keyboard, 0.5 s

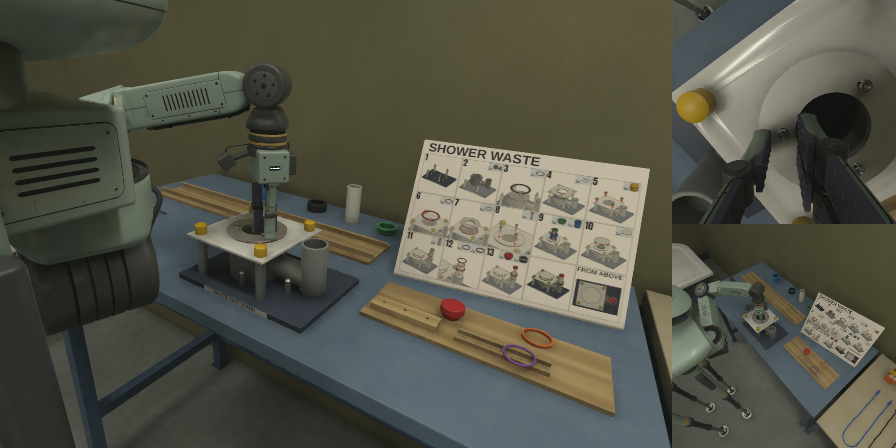R -106 282 666, 0 100 0, -42 0 91, 20. Base. Camera 1252, 3 37 93, 100 -7 0

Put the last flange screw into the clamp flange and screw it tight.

> a3 r2 w4 q50
